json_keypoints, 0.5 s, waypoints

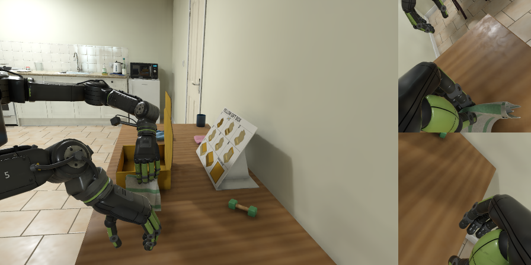R 507 -265 140, 0 0 -100, 99 12 0, 41, tips 15 19 124, 21 75 125, 4 75 126, -12 75 122, -28 78 110. L 519 9 134, 0 0 -100, 3 100 0, 0, tips 15 -35 125, 21 -50 125, 4 -50 126, -12 -47 121, -27 -49 109. Base. Camera 545 -701 511, 20 93 -29, 98 -19 5
{"right": {"points": [506.9, -265.1, 259.9, 476.4, -268.4, 139.9, 537.1, -260.9, 139.9], "thumb": [14.8, 18.8, 124.2], "index": [21.1, 75.3, 125.1], "middle": [3.6, 74.6, 125.7], "ring": [-12.3, 75.3, 121.9], "little": [-27.7, 77.7, 109.6]}, "left": {"points": [519.1, 8.3, 253.5, 519.7, 18.7, 133.6, 519.1, -1.3, 133.5], "thumb": [14.7, -35.5, 125.5], "index": [21.3, -49.5, 125.4], "middle": [4.2, -49.7, 125.7], "ring": [-12.4, -47.3, 121.3], "little": [-27.5, -48.6, 109.4]}, "base": [0.0, 0.0, 0.000]}

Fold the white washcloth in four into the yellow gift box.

{"right": {"points": [506.7, -264.9, 260.1, 476.3, -268.1, 140.1, 536.8, -260.6, 140.1], "thumb": [14.8, 18.9, 124.2], "index": [20.8, 75.1, 125.1], "middle": [3.7, 74.1, 125.6], "little": [-27.6, 77.9, 109.5]}, "left": {"points": [512.9, 85.6, 336.8, 512.2, 95.7, 216.8, 512.5, 75.4, 216.8], "thumb": [16.5, -52.7, 119.7], "index": [19.9, -41.8, 122.1], "middle": [4.7, -46.0, 123.3], "ring": [-12.4, -47.2, 121.3], "little": [-27.0, -49.2, 109.3]}, "base": [0.0, 0.1, 0.000]}
